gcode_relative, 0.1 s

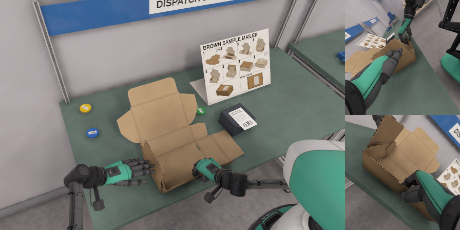R 389 -41 916, 25 2 -97, 97 5 25, 0, tips 15 41 124, 20 53 125, 4 52 124, -12 50 120, -27 50 109. L 470 212 964, -1 -21 -98, 4 98 -21, 30, tips 55 -104 74, 27 -144 96, 4 -153 101, -18 -145 97, -39 -121 88. Base. Camera 53 371 1834, 53 -41 -74, -55 -83 7

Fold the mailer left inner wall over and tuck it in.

T2 G91 G1 X0.5 Y-0.1 Z-0.3 A0.0 B0.0 C0.0 S29.9
